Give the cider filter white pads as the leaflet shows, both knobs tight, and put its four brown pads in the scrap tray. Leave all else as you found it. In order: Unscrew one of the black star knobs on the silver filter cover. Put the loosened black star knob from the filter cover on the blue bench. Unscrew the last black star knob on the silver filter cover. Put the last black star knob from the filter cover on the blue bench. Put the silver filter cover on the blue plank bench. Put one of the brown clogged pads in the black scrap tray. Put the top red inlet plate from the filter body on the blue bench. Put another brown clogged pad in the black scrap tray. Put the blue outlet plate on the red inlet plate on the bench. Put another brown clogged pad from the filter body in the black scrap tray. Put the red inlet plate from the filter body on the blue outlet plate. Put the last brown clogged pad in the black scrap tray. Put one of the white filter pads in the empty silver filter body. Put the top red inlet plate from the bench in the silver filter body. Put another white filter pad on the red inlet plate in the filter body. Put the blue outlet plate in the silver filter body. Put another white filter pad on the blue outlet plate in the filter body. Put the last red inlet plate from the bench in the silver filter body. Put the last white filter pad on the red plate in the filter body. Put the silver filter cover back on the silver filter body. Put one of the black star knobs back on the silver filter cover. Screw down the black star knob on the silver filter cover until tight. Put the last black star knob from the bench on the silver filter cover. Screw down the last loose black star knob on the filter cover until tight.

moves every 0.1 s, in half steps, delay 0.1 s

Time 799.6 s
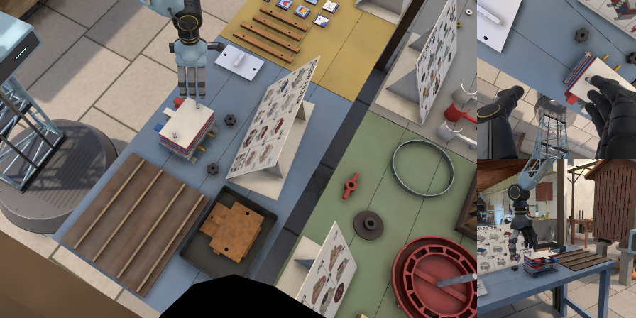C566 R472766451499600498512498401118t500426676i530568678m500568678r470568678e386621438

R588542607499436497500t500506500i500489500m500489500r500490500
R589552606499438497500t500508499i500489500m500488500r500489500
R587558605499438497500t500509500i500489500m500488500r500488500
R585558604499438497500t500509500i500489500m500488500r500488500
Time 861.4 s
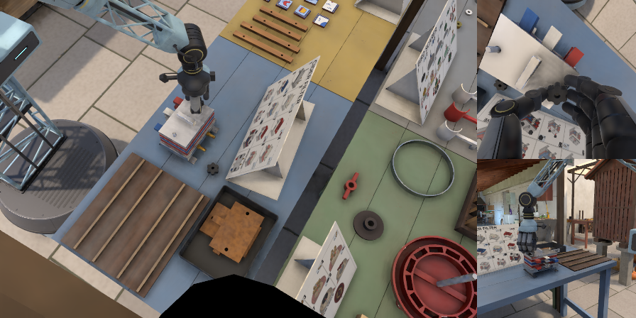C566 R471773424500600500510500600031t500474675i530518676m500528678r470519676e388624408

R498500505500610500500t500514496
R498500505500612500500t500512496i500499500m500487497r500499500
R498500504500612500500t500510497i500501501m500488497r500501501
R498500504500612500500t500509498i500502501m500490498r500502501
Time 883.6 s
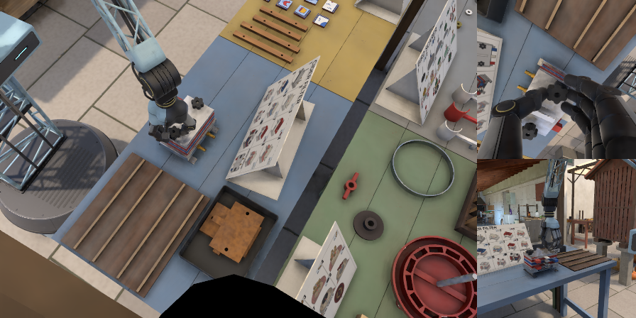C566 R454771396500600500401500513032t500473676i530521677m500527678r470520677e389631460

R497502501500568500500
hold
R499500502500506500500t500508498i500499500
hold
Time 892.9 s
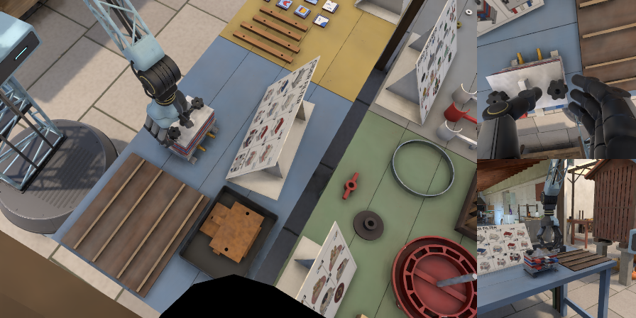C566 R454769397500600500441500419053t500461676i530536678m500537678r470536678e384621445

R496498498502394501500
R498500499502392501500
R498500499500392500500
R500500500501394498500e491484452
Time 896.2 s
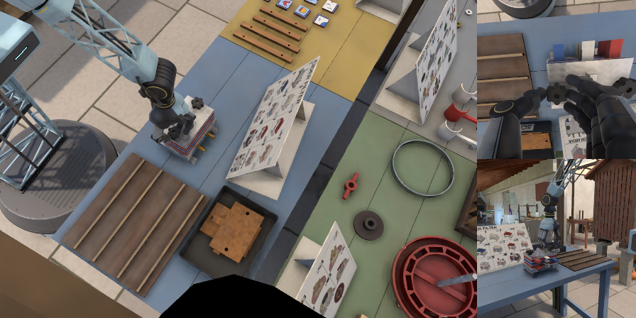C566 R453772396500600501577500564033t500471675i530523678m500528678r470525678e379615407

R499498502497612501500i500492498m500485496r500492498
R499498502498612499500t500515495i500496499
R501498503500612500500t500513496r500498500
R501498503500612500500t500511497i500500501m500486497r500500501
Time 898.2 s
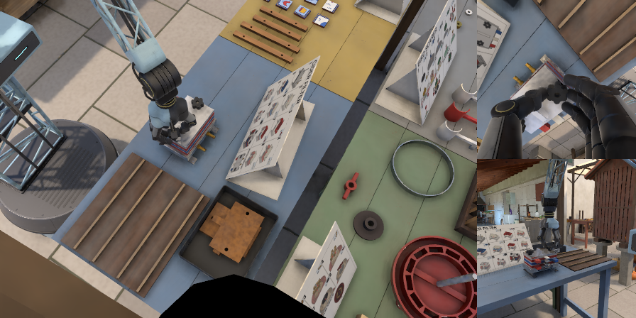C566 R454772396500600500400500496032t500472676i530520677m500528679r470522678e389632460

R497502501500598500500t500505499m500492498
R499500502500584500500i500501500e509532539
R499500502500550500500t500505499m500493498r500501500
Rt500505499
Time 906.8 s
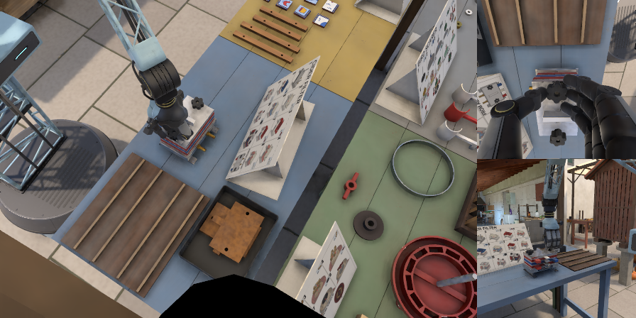C566 R454771396500600500418500557035t500470676i530521677m500529679r470520676e390637468

R499488502500424500500t500500499i500502500m500502500r500503500e490470474
R499490502500404500500t500496499i500507500m500505499r500507500e489466466
R497496501500400500500t500491500i500511501m500508500r500512501e489466460
R500498500500400500500t500489500i500512501m500508500r500513501
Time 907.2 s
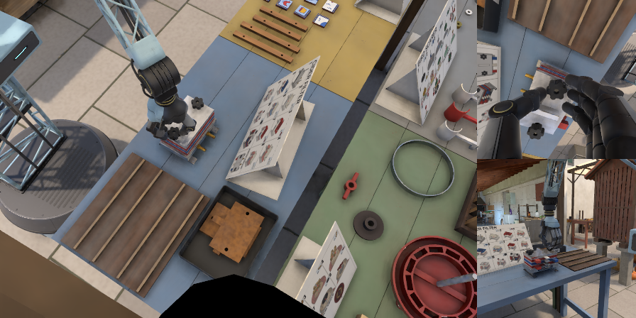C566 R454770396500600500400500501043t500467675i530527677m500533678r470526677e388631461

R498500499500400500500t500493500i500509501m500504500r500510501
R500498500500400500500t500497500
R500500500500400500500m500499500
R499498502500400500500
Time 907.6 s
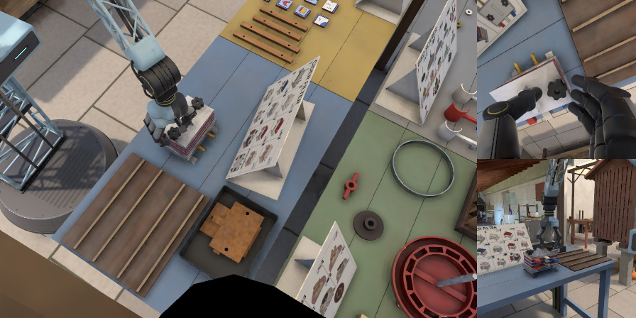C566 R454770396500600500423500436053t500461676i530535678m500537678r470536677e386625452

R497498501500398500500e489474456
R498498499500398500500
R498500499502398501500
R498500499502396501500
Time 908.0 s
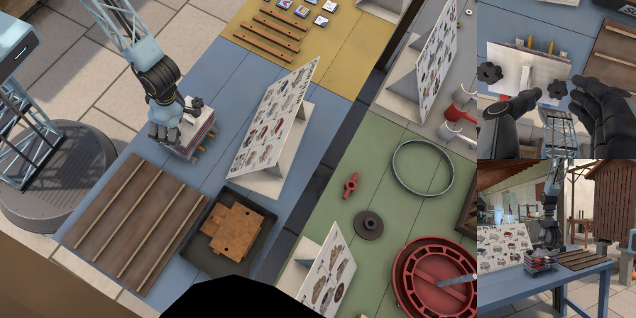C566 R453770397500600500485500401053t500461676i530536678m500537678r470536678e384620442

R498498499502394501500
R497498501501394498500
R500500500501394498500e489486451
R498500499500392500500
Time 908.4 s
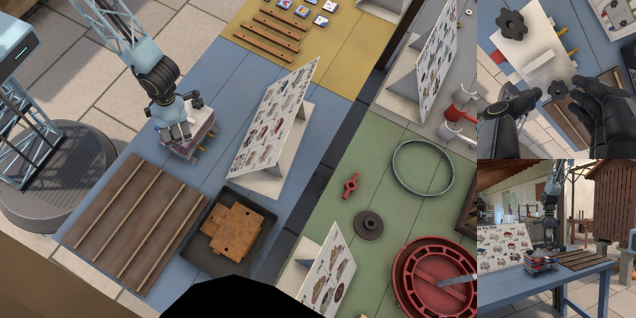C566 R453770396500600500556500417053t500461676i530536678m500537678r470536678e382616431

R498500499500392500500
R498500499502392501500
R499498497502392501500
R499500497500390500500
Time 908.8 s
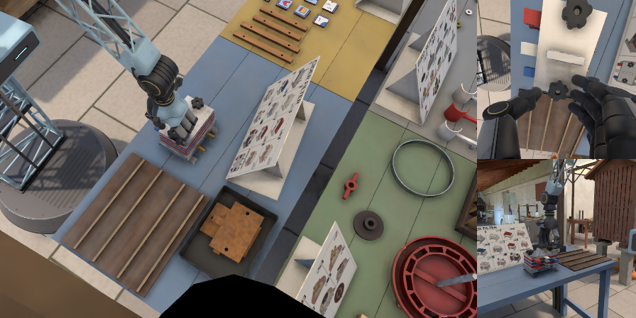C566 R453770396500600500598500479053t500461676i530536678m500537678r470536678e380614420

R501500498500390500500
R499500497500388500500
R501500498502388501500
R501504498502388501500e494504449
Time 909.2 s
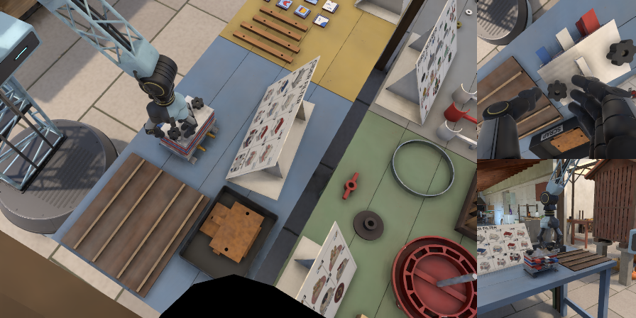C566 R453770396500600500583500555053t500461676i530536678m500537678r470536678e378613409

R501508498500388500500
R502512501500388500500
R500510500500396500500
R501506498500432500500
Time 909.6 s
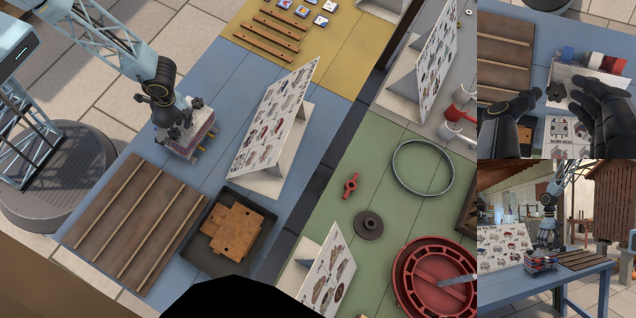C566 R453772395500600499521501598053t500461676i530536678m500537678r470536678e377615399

hold
hold
hold
hold
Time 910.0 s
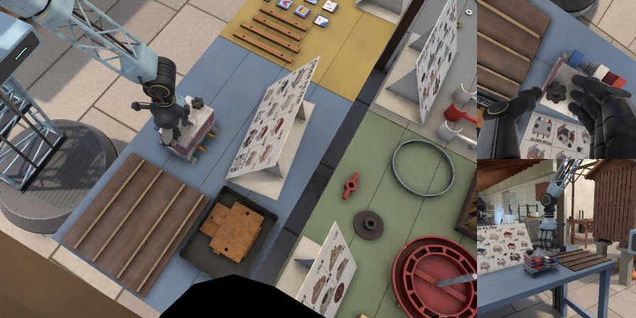C566 R453772395500600499509501600053t500461676i530536678m500537678r470536678e377616397

Rt500503501i500497501m500496500r500497501
R500502500t500506501i500494501m500493500r500494501
Rt500510500i500490500m500490500r500491500
R500504500t500511500i500494500m500494500r500490500
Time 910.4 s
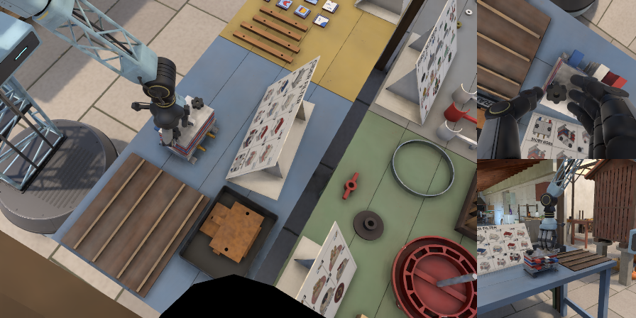C566 R453772395500600499509501600042t500465676i530531679m500531678r470531678e377616397

Rt500506500i500494500m500495500r500494500
Rt500506500i500495500m500495500r500495500
Rt500504498i500498499m500497499r500499499
R498500499500506500500t500512496i500495498m500493498r500496498
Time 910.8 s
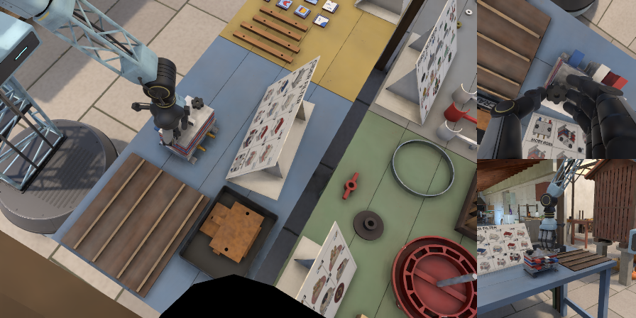C566 R453772395500600499509501600034t500471676i530524678m500528679r470524678e377616397

R497500501500542500500t500517493i500493497m500490496r500494497
R497500501500582500500t500515494i500495498m500491497r500495498
R498498504500606500500t500514495i500495499m500488497r500495499
R498498504500612500500t500513496i500498500
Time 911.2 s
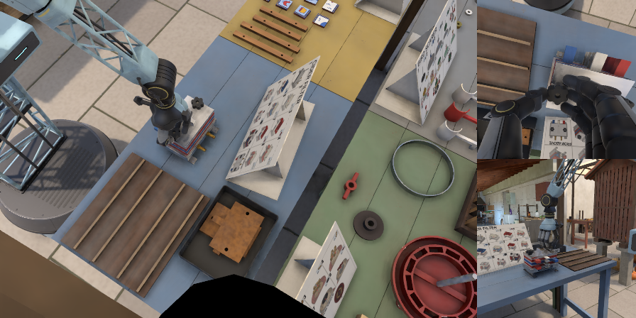C566 R453773395500600500553500585031t500474675i530519676m500529678r470519675e378615403

R498498504500612500500m500487497
R500498504500612500500
R500498504500610500500t500511497
R500498504500610500500t500510497m500487497r500501501e513502565
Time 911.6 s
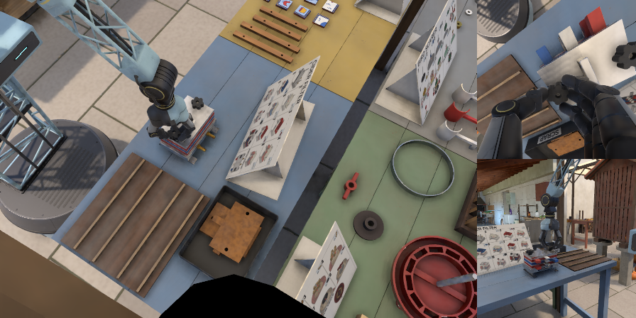C566 R453773396500600500597500523031t500474675i530517676m500529678r470517675e380615413

R501498503500612500500t500509498i500501501m500489498r500502501
R501498503499612502500t500507498i500502501m500490498
R501500503499610502500t500507498r500502501
R501500503499610502500t500506499m500491498
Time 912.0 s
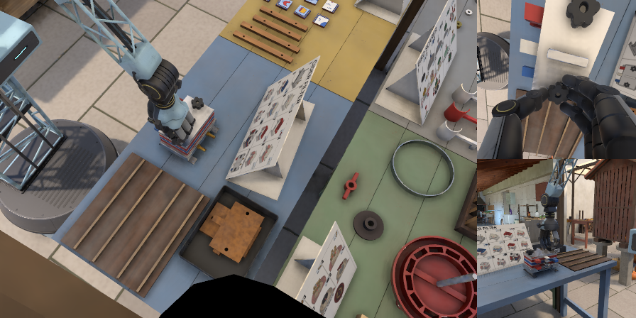C566 R453773396500600501585501448032t500474675i530519677m500529679r470519676e383616425

R501500503498610499500t500505499i500502501r500502501
R502500501498610499500t500503499m500492498r500502500
R500500500500608500500i500502500r500502500
R500500500500606500500t500502499i500502500m500493498r500502500
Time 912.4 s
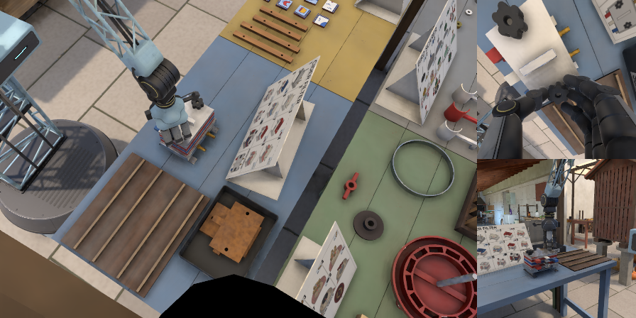C566 R453773397500600500534500406032t500474676i530520677m500529679r470520677e384618434

R500500500500606500500
R500500500499606502500t500504499m500491498e511526560
R500500500499604502500t500506498i500499500m500490498r500499500
R499500502500602500500t500507498
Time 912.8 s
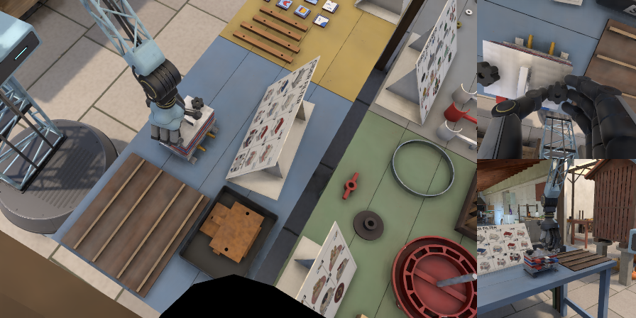C566 R454773396500600500453500412033t500473676i530522677m500529679r470522677e387624447

R497500501500598500500
R497500501500568500500m500491498
hold
Rt500506498
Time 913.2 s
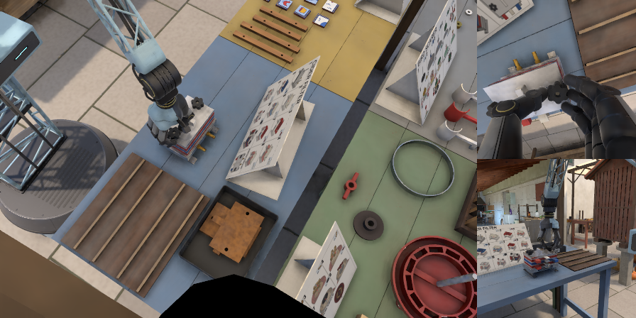C566 R454772396500600500418500443034t500473676i530521677m500530679r470521677e388627453

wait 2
Rt500503499m500495499
R497498501t500501500m500499500
Rt500499500i500501500m500501500r500501500
R500492500
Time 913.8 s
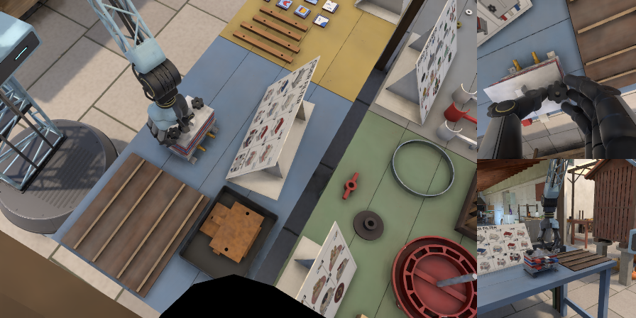C566 R454772396500600500418500443036t500472676i530521677m500531680r470521677e388627453

R500464500t500499500i500502500m500501500r500502500e487486509
R498434499t500499500i500502500r500502500
R487414505t500496499i500506500m500504499r500506500
R472414514t500492500i500511501m500506499r500510501
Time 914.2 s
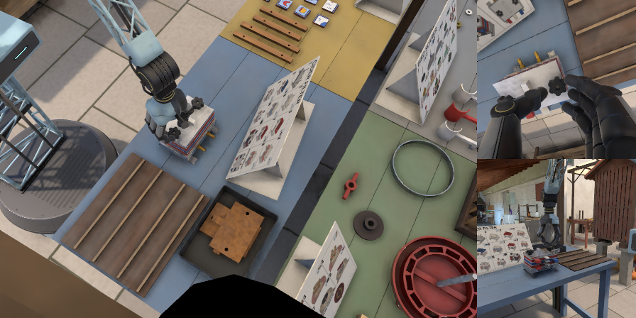C566 R453761397500600500418500443039t500470676i530523677m500533679r470523677e382621455

R447424529t500490500i500514501m500508499r500513501
R425434545t500488500i500514501m500509499r500514501
R408442553t500488500i500513500m500510499r500514500
R406446552t500487500i500513500m500511500r500513500
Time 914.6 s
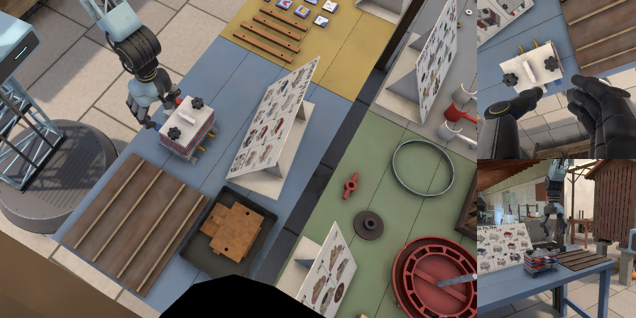C566 R440747405501600500418501443061t500459676i530539678m500543678r470539678e365607459

R423460544t500487500i500513500m500511500r500513500e417454520
R448472534t500487500i500513500m500512500r500512500
R475486517t500487500i500512500m500512500r500512500
Rt500487500i500512500m500512500r500512500
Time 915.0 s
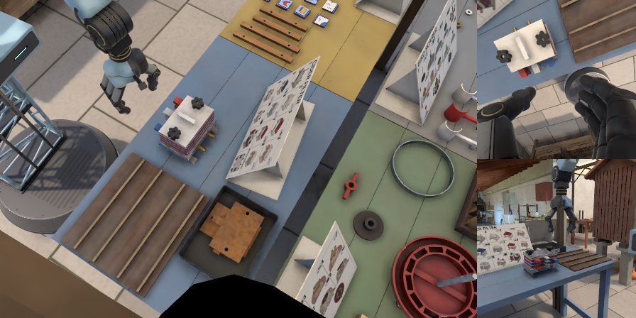C566 R428741412501600500418501443088t500445676i530554678m500556678r470553678e351599461

R498500499t500487500i500512500m500512500r500512500
Rt500487500i500512500m500511500r500512500
Rt500486500i500512500m500512500r500512500
Rt500489500i500511500m500512500r500512500
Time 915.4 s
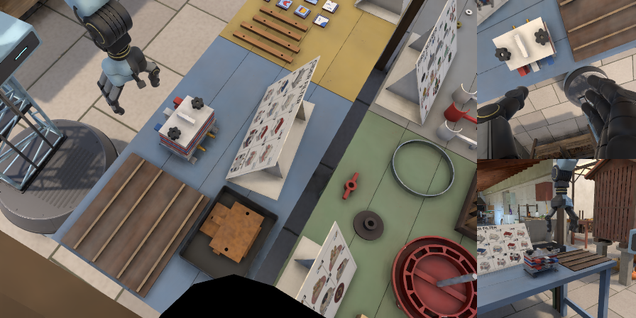C566 R428741412500600500418500443113t500432676i530566678m500568679r470566678e351600461

Rt500489500i500511500m500512500r500512500
Rt500488500i500511500m500511500r500512500
Rt500486500i500512500m500511500r500510500
Rt500488500i500510500m500509500r500506501
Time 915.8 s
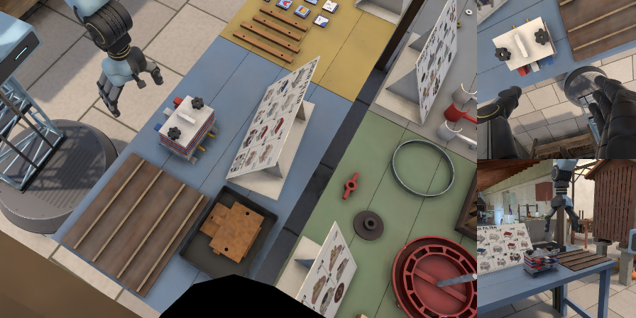C566 R428741412500600500418500443146t500416677i530583679m500585679r470583678e352600461

Rt500493500i500507500r500506500
Rt500496500i500504500r500506500
hold
hold
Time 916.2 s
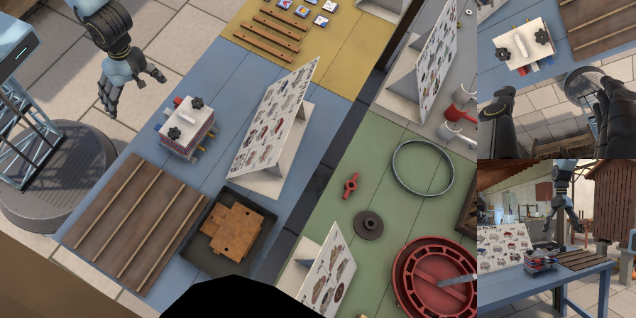C566 R428741412500600500418500443152t500408676i530591678m500591678r470591678e352600461

hold
Rr500499500
hold
hold
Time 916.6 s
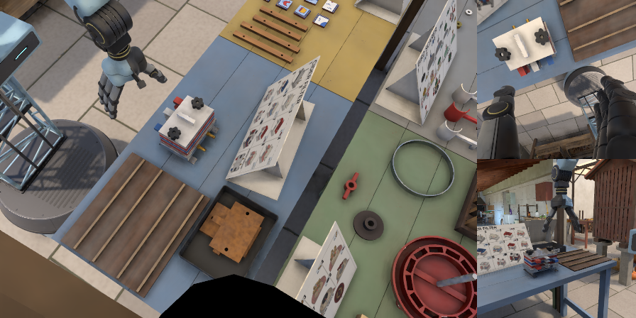C566 R428741412500600500418500443152t500408676i530591678m500591678r470590679e352600461

hold
hold
hold
hold
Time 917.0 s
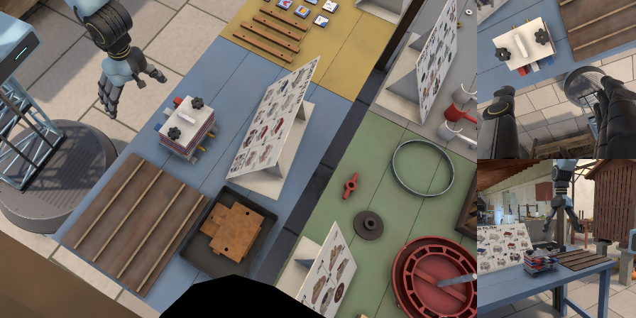C566 R428741412500600500418500443152t500408676i530591678m500591678r470590678e352600461

done
